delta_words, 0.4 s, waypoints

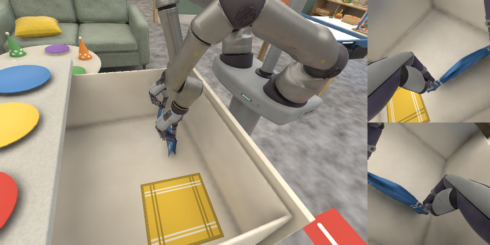R -51 577 722, 16 99 4, -94 17 -29, 0, tips 17 42 138, 23 55 138, 5 53 138, -12 53 133. L 8 578 533, 29 95 9, 91 -30 27, 0, tips 16 -41 138, 23 -55 138, 6 -53 138, -12 -52 134. Camera 1186, 7 68 73, 99 -11 0

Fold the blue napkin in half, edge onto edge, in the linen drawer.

R right 0t501510497i499494498m500498499r500500500 L right 0t501488496i499506498m500503498r499500500
